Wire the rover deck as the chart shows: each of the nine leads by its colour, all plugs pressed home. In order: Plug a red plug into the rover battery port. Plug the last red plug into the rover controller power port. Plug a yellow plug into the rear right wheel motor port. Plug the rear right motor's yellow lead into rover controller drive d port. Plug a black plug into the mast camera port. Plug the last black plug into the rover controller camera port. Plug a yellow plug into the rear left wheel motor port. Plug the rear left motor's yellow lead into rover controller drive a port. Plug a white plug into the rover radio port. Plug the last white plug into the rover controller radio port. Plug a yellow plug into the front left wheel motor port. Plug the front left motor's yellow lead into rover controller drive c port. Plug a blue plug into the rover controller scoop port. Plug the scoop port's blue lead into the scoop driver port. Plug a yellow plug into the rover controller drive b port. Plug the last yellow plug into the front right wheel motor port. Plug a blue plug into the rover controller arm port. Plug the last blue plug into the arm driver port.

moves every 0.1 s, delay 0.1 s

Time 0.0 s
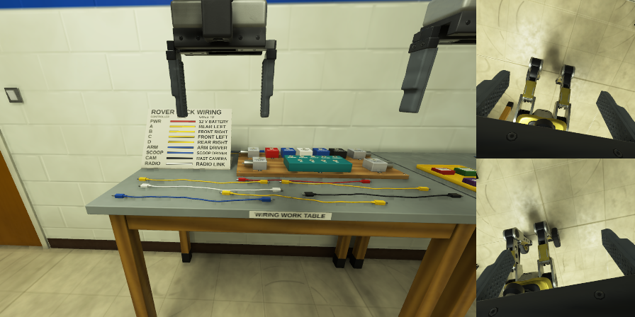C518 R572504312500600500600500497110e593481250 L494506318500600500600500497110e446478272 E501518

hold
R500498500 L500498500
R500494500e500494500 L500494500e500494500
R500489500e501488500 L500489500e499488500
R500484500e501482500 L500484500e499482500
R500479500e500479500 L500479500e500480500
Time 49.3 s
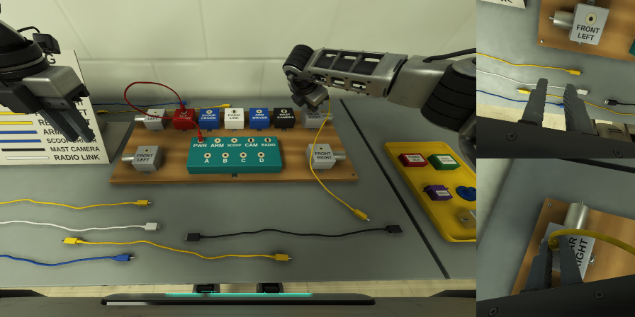C553 R564595375550581529550500413011e581536304 L422566312500600491600500495022e376514262 E500553

hold
L500500500
hold
R500499500500500500511 L503501499499499500500
L517505495496495500500
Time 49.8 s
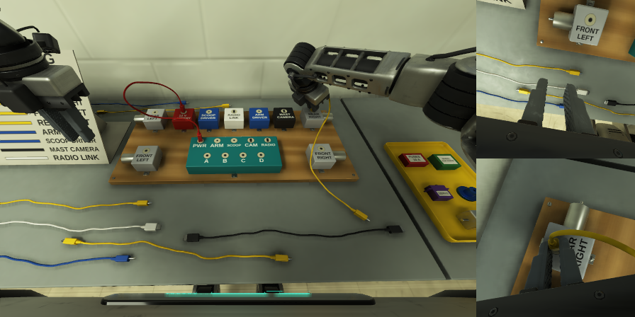C553 R563595375549582529550500414011e581535304 L422565312500600491600500495022e375514262 E500553

L534509490493491500500
L546512488491488500500e517488529
L552513486490486499500e522488533
L554513486490486498500e525491534
R498498499 L555513486490486497508e526496533
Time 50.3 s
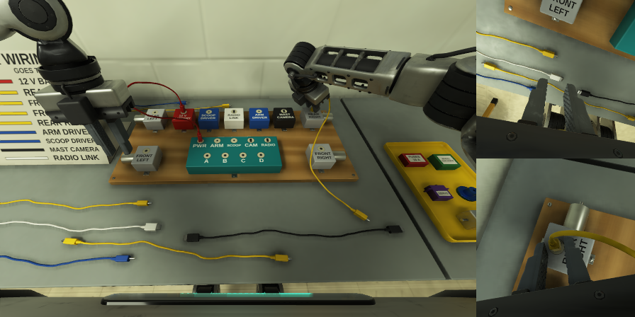C553 R563595375549582529550500414022e581535304 L443571306503597477599500515022e383509274 E500553

R491486494 L556513487490486497500e529499533
R483471490 L556512488490486496500e530502531
R477460487 L556512489491486496500e530505529
R474456484 L557512490491486495500e531508527
R477455480498501503500 L557512491491486495500e531510525
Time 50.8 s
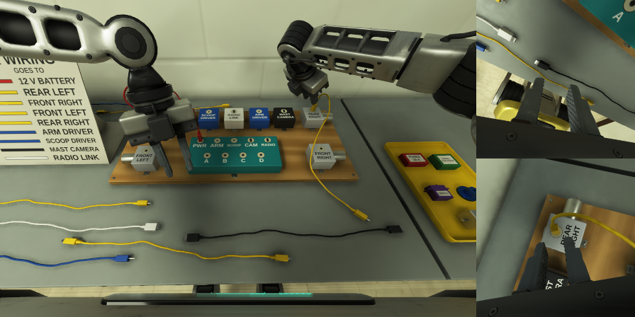C553 R555582370549582529550500414022e581530304 L473578299516591462592501539030e399509291 E500553

R484457476496503507500 L557511492492486494500e531512522
R499464469493505512500e520475490 L558511494492486494500e531514520
R515473463491506515500e536473480 L558511495492486494500e534517519
R528484461491507517500e547484473 L559511495493487493500e534519516
R535494461491507517500 L559511496493487493500e534520514
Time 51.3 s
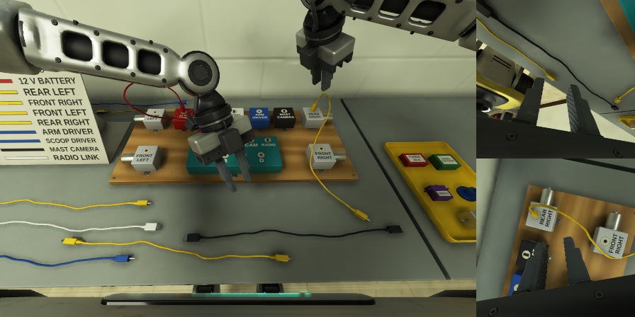C553 R554562354534592518544501410022e588518300 L504584295534582454579501561030e417515303 E500553

R537500462492506517500 L558511498493486493500e532519511
R536501462492506518500 L558511500494486492500e534522509
R535501463492507518500 L558511500495486492500e533523507
R535501464493507518500 L558511501495486492500e534523504
R535502465493506518500 L559511502495486491500e535524501
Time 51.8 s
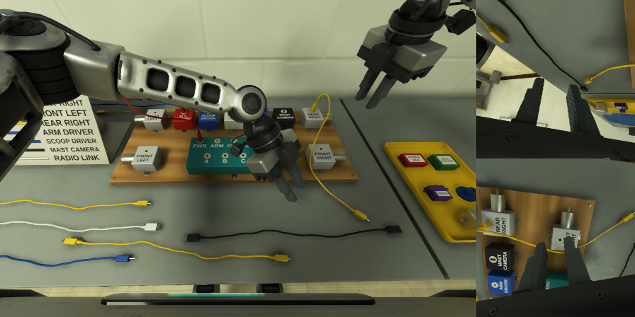C553 R573562334504600502533501406022e613521280 L535591293555571455562501578030e435527309 E500553

R535501466493506518500 L558512503495486491500e536524499
R534502467494506518500 L554512504496487491500
R533505468495506517500 L547515504497488492500
R530506472496506516500 L534515502499492495500
R526508477496505514500 L521517498
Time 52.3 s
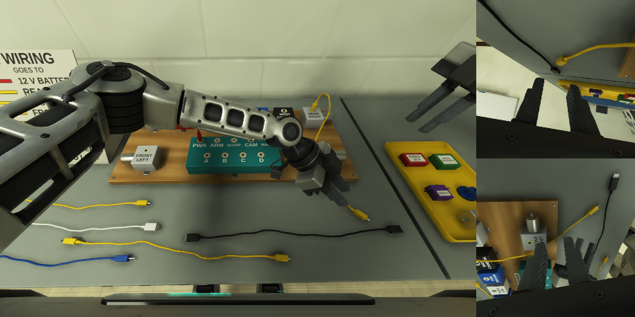C553 R591563316471595494523501403022e626525254 L563597294573558464543501590030e454540308 E500553

R516506487498503509500 L510511499501499499500
R505503496499501503500
hold
hold
L511507496500501500500
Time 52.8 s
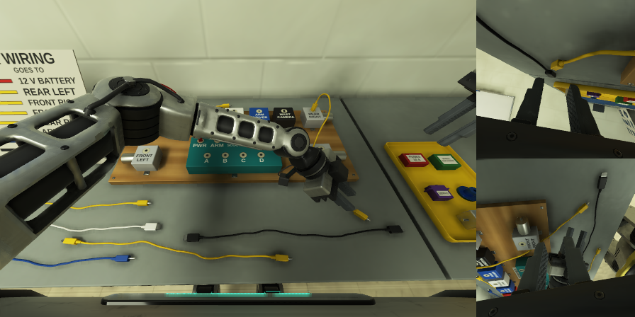C553 R597565311460591493519500402022e629527245 L567601293574557465542500591030e459544306 E500553

L521513491500503500500
L522516489
L517516492500501500500
L511514495
L506510497
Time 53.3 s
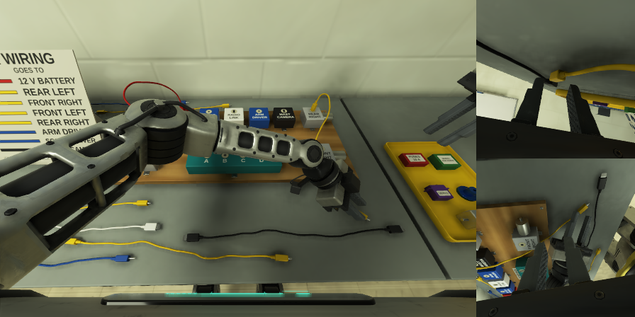C553 R597565311460592492519500402022e628527245 L576608289573557463545500589030e468551302 E500553

L503505499
hold
hold
L500500501500500500470
hold
L500500500
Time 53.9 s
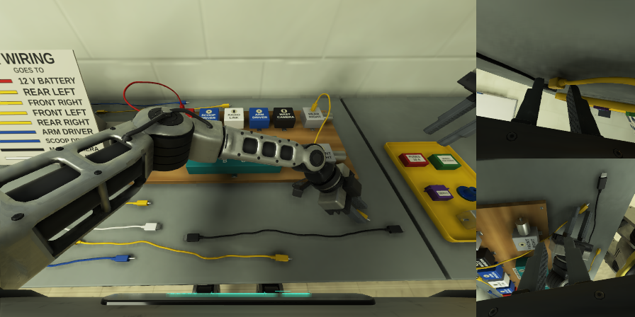C553 R597565311460592492519500402022e628527245 L577610289573557463545500589030e470553300 E500553

hold
hold
L499505500
L499509500
L499510500
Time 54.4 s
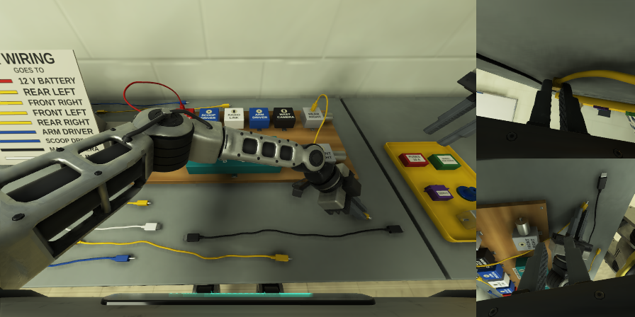C553 R597565311460592493519500402022e629527245 L577610289574556463545500589011e470553300 E500553

hold
hold
L496496502503501506500
L493482504505501510500
L492469504507501513500
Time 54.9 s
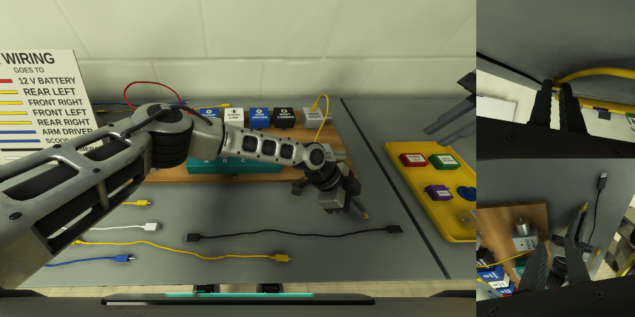C553 R597565311460592492519500402022e628527245 L576608289571561464545500589011e469552300 E500553

L490468504508501516500
L489469505509500518500
L488470506509500518500
L485470508509501518500
L483471510509501517500
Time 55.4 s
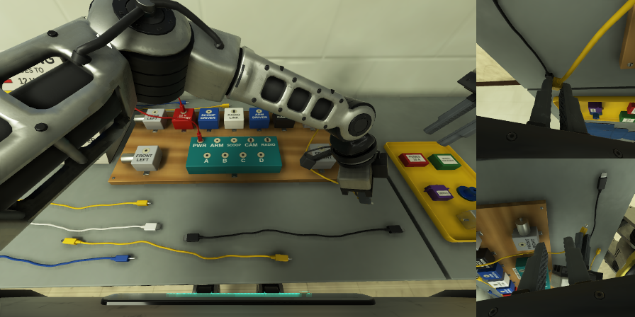C553 R597565311460592492519500402022e628527245 L570591292548584475546500589011e476521302 E500553

L478474513509500517500e504472492
L474479516508501518500
L469485520509501518500
L467491521509501517500
L464496522509500517500e498491498
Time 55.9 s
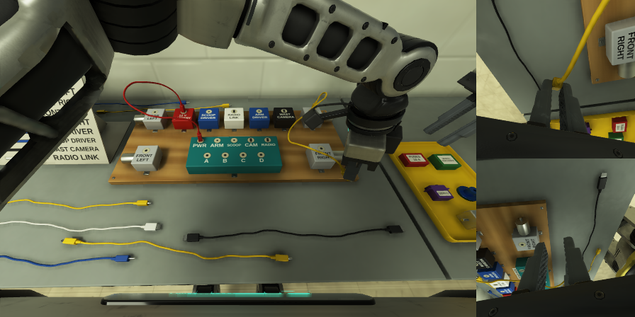C553 R597565311460592492519500402022e628527245 L556580301518598491547500588011e478506297 E500553

L464499523509500518500e499496499
L464500522509501518500e500497499
L464500522509501518500e499499500
L464499523510501517500e498500501
R500500500 L464498523510501517500e499504503
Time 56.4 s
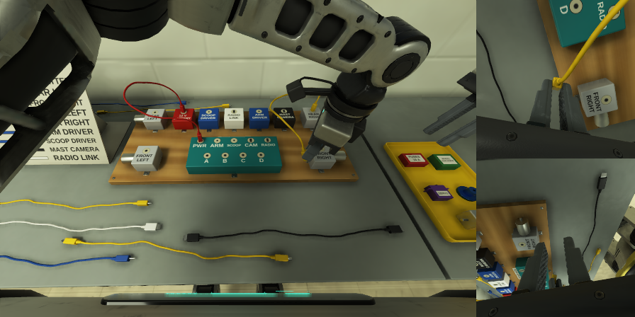C553 R597565311460592493519500402022e628527245 L537579313486599507548500588011e477503297 E500553

L465500522509500518500e499511505
L467503522509500518500e497515506
L470508520510501517500e503515504
L474514517509501516500e505518503
L485520509506500510500e504522504
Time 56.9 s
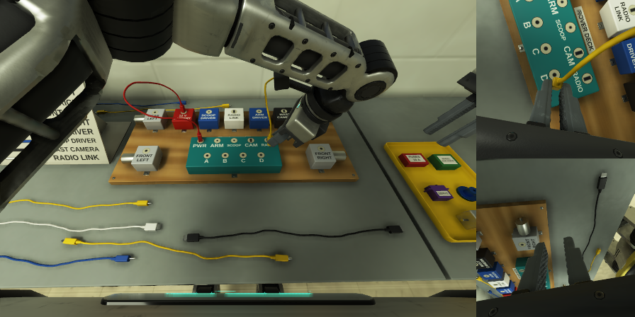C553 R597565311460592492519500402022e629527245 L519581325456587525549500587011e476508299 E500553

L495522503
L500515500
hold
hold
L500500500
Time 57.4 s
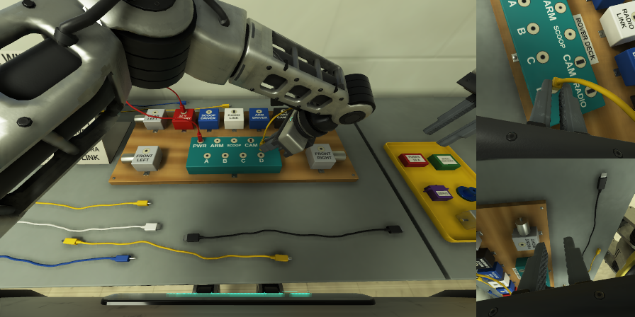C553 R597565311460592493519500402022e628527245 L517589326451583528549500587011e477515300 E500553

hold
L500501500
L500505500
L500509500
L501509500e501512502
L501507500
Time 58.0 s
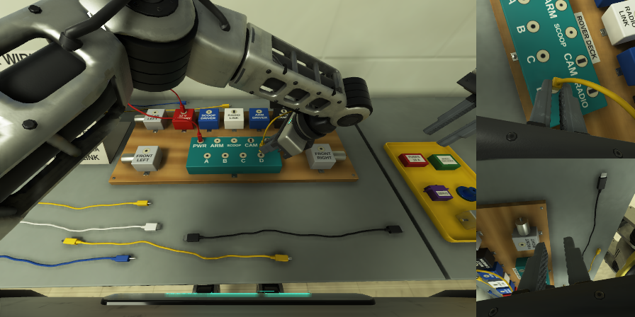C553 R597565311460592492519500402022e628527245 L516591326452583527549500587011e478517300 E500553

L500507500
L500508500
L500507500500500500500
hold
hold
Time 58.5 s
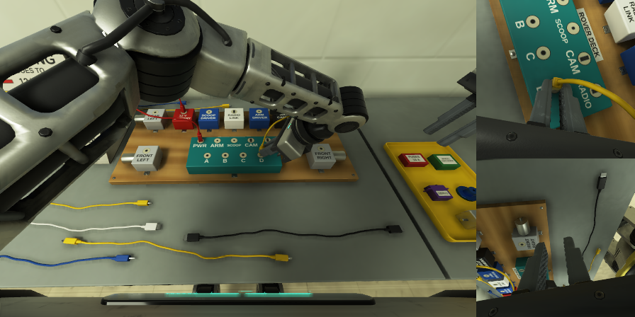C553 R597565311460592493519500402022e628527245 L517593326451582528549500587011e478520301 E500553

L500507500
L500510500
L500512500e498510502
L499512501e498512503
L499511501e497507502
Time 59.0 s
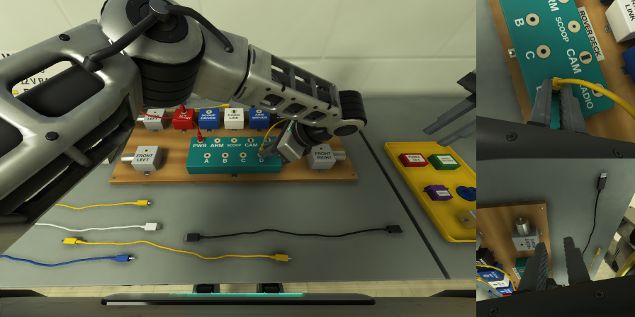C553 R597565311460592493519500402022e628527245 L517595326450582528549499587011e478522301 E500553

hold
hold
hold
L500505500
L500500500
L500499500
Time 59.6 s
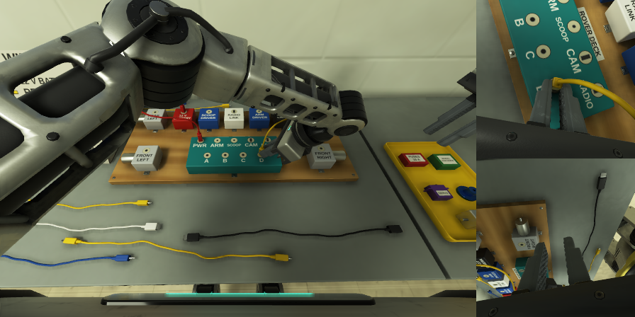C553 R597565311460592493519500402022e628527245 L517594326450582528549500587011e478522301 E500553

hold
hold
hold
L500499500500500500511
hold
hold
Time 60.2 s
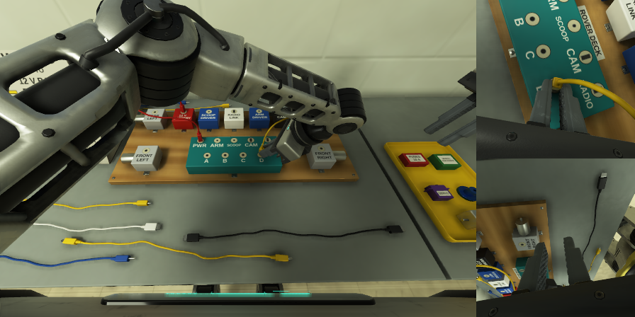C553 R597565311460592493519500402022e628527245 L517594326451583527549500587021e477522301 E500553

hold
L500497500
L500483500
R497501499 L500466500
R483505494500501502500 L500454500
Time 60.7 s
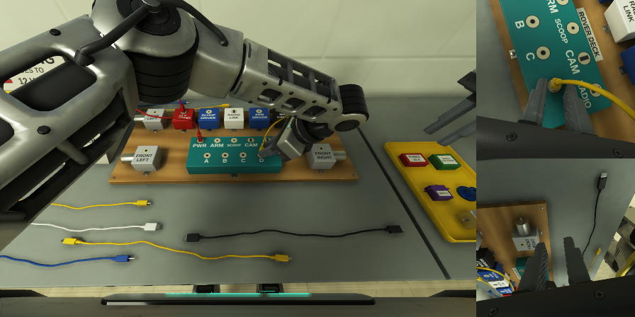C553 R597565311460592492519500402022e628527245 L517591326451583527549500587022e477520301 E500553

R467509489499502505500 L499448499
R456513485498502506500 L496446498499499498500e488468497
R450514483499502507500 L492447497497498496500e481468498
R447515482499502508500 L487449496495496492500e473466498
R447514482499503508504 L483452494494495489500e467460494
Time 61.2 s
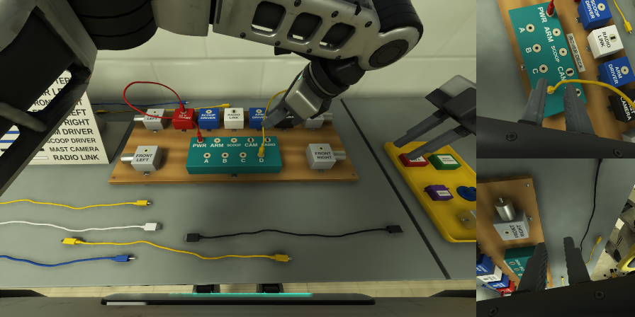C553 R579570305453588492516500401022e629528242 L515564325454585525548500588022e470504300 E500553

R447514483499503508500 L477455492494495487500e460457489
R447514483499503508500 L471460491494495487500e452466490
R447515483499502508500 L463471490493495487500e442481495
R447515483499502508500 L456482490493495487500
R447515484499503508500 L451492490494495487500
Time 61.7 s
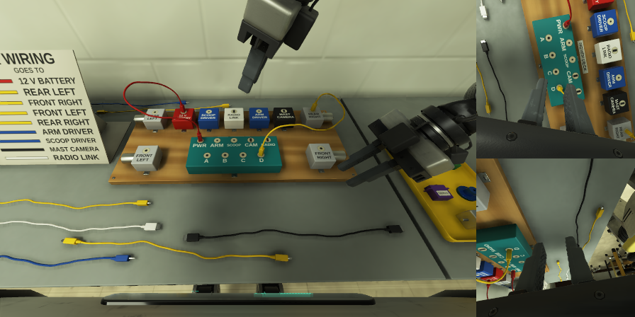C553 R550578296441580493511500401026e628529244 L501541321474596512540499592022e446486297 E500553

R447514484500503508500 L450498490495495487500
R448514483500503508500 L450501489494495486500
R448515483500503508500 L449502490494495486500
R447515484500502508500 L449502491495495486500
R447514484500502508500e478522543 L451505492495495486500e443525467
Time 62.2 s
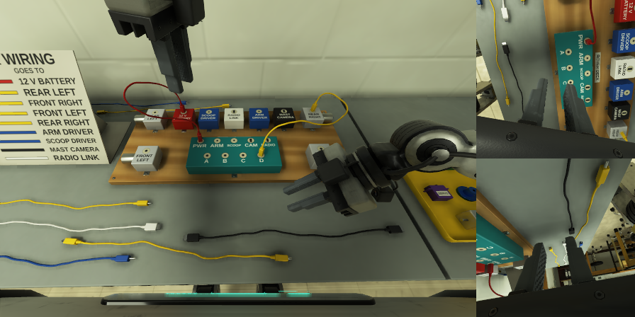C553 R522586287429571495506500400026e625535258 L474539315499600501531499595022e408493290 E500553

R447515483500503507500 L455515493496495487500
R448515483500503507500 L460526494496495486500
R451515485500502508500 L470538496496495486500
R456516489500502507500 L479545498496495487500
R468518493501502504500 L486543499497496488500
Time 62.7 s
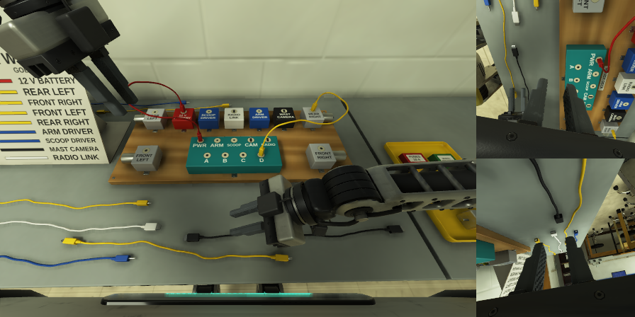C553 R494594278420560497503499400026e610553278 L452550312526596495522500598022e382510272 E500553

R480518498 L490536500498496490500
R490512500 L494521500
L498507501500499498500
hold
hold
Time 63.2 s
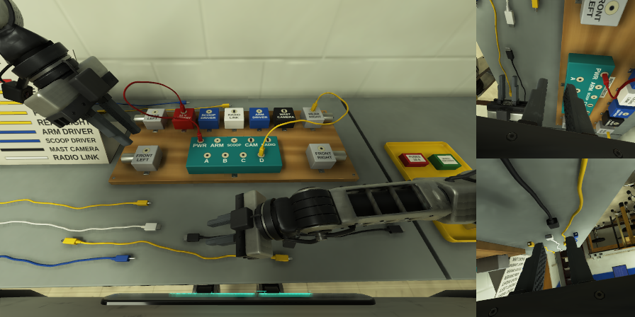C553 R484600276418557499501500400026e601566279 L447565312540591493517500599022e375520264 E500553

R487508501
R476516501
R474519500500499500500 L500500500
R480518500e480512505
R488514499
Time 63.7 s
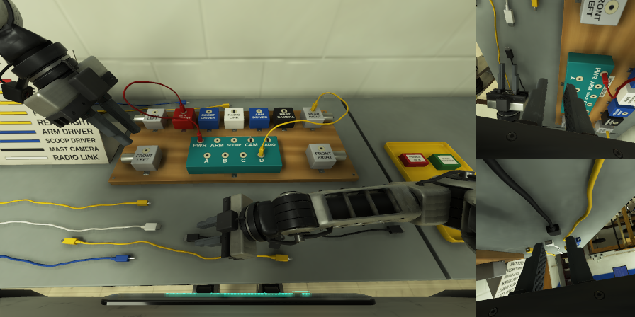C553 R476606276418557499502500400026e593572280 L447565312540591493517500599022e375520264 E500553

R493510500
R497506500
hold
hold
R500502500500500500474
hold
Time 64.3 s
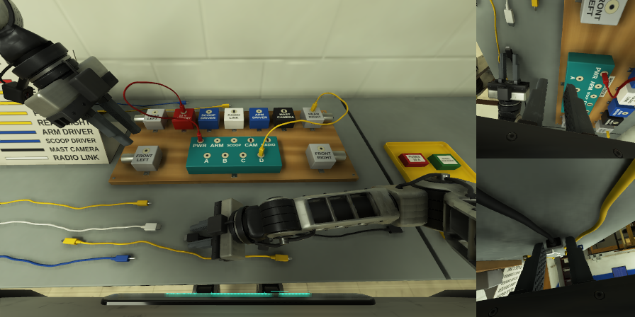C553 R472610276418557499502500400026e589575281 L447565312540591493517500599022e375520264 E500553

hold
hold
hold
hold
R505488505500504497500
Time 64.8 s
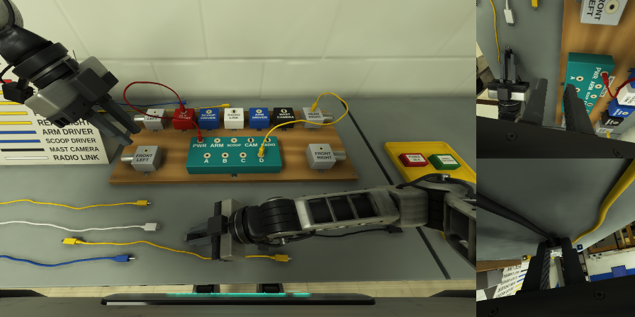C553 R472610276418557498502500400016e589575281 L447565312540591493517500599022e375520264 E500553

R510475509500509495500
R512468513499513494500
R513469517499515493500e497495506
R513470519499516492500e492492513
R514471519498517491500e488491516
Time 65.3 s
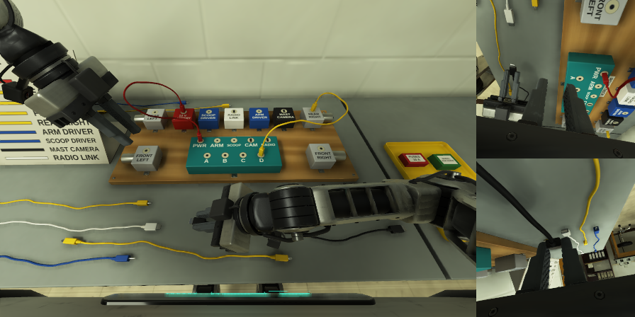C553 R478597282425565514482500402016e590573282 L447565312540591493517500599022e375520264 E500553

R515471519497517491500e486489518
R515470519497517492500e484487519
R515471518497517492500e482484521
R516471517497517492500
R516471515496517492500
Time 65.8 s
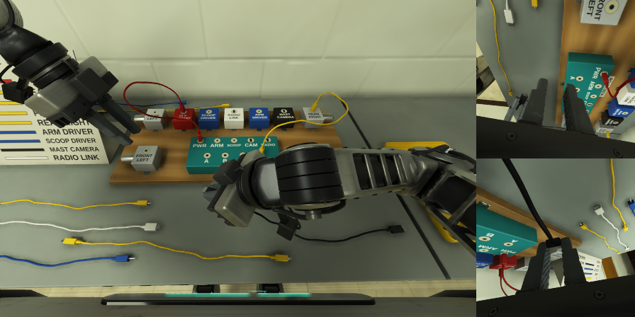C553 R486581292443576531452500412016e583567291 L447565312540591493517500599022e375520264 E500553

R517471514495517493500
R517471513494517493500e487466521
R517471512494517493500e493453521
R518472513494517494500e501449516
R519473513494517495500e504450509
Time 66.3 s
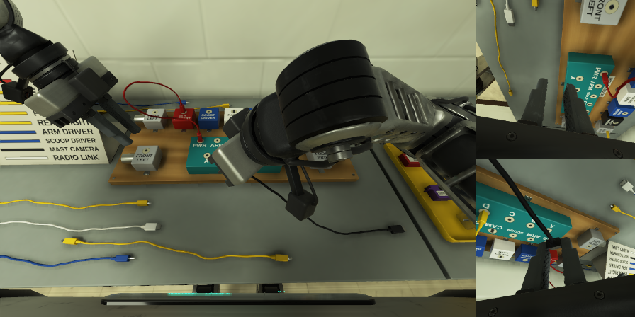C553 R496565299465586538427500432016e576551302 L447565312540591493517500599022e375520264 E500553

R521476515493517495500e512455504
R523480518492517495500e517456499
R524486520492517495500e519463495
R525490521493517496500e520468491 Le500498500
R525496521493517497500e520472489
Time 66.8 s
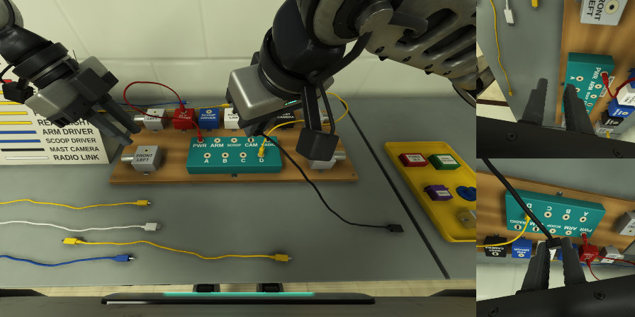C553 R508555309485593533409500459016e583528303 L447566312540591493517500599022e375521264 E500553

R524500521492517498500e516483490
R523499521492517498500e512488492
R523501520492517498500e510490493
R522500519492517498500e509492494
R520500519492517499500
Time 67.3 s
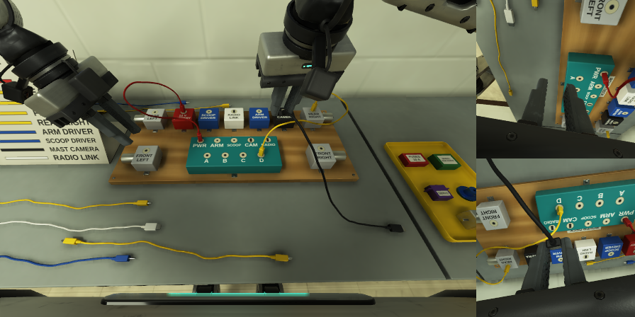C553 R521554320498598522400500490016e591517298 L447565312540591493517500599022e375520264 E500553

R519501519492517500500
R518501518491517501500
R517501518492517501500e503494497
R516500518492517501500e502491497
R514499518492517502500e500496499
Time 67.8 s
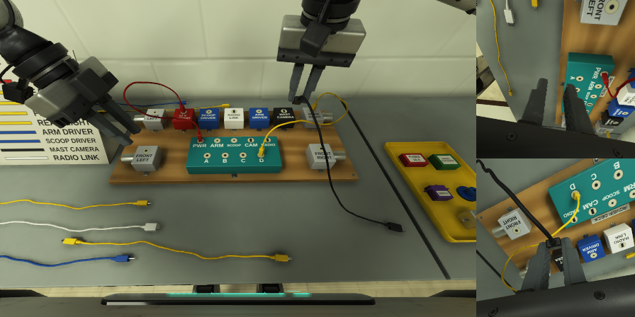C553 R531555330501600506403500522016e594516297 L447565312540591493517500599022e375520264 E500553

R513500519492517503500
R513500520493517503500
R512500520493516503500
R510500520493516504500
R509500521493517505500
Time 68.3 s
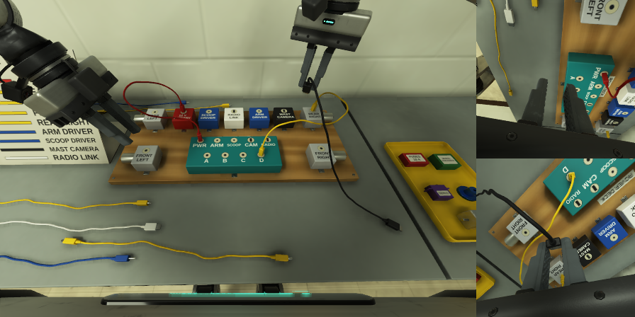C553 R538554340495599491414500551016e593516297 L447565312540591493517500599022e375520264 E500553

R508500522494517505500
R507501522494517505500
R506504523494517505500
R506507523495517506500
R505512523496517507500
